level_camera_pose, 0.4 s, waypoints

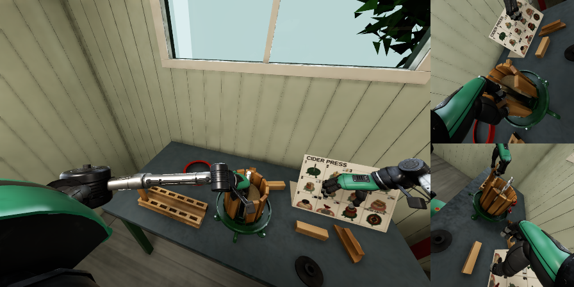R 466 498 324, 0 100 0, -86 0 51, 65, tips 15 6 124, 21 87 126, 4 87 126, -13 87 122, -27 89 109. L 84 501 343, -9 99 11, -77 0 -64, 9, tips 15 -34 124, 23 -57 125, 6 -57 126, -10 -43 56, -22 -42 51. Base. Camera 770, 0 58 81, 100 0 0
R616625331500600500414500551065t500500500i500500500m500500500r500500500l500500500 L521625336491599511423500436009t500500500i500500500m500500500r500500500l500500500 B500500500

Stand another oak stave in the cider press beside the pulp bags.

Rr500501500 L522626337491599511423500436000t503478492i498511496m499510495l501500500
